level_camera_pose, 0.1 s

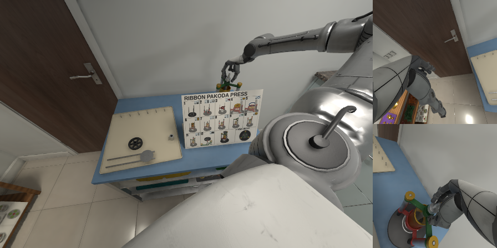R 257 405 693, 0 100 0, -63 0 78, 36, tips 14 25 134, 26 77 135, 7 77 135, -11 43 71. L -560 176 176, 0 100 0, 57 0 -82, 104, tips 9 10 133, 25 -112 135, 7 -113 135, -11 -113 131. Base. Head -35 50. Camera 642, 0 77 64, 100 0 0
R564601423500600500437500578036t500500500i500500500m500500500r500500500 L360544294500600500557500418104t500500500i500500500m500500500r500500500 B500500500 E500500

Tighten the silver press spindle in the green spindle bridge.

R564601423500600500417500555033t500502500i500497500m500497500
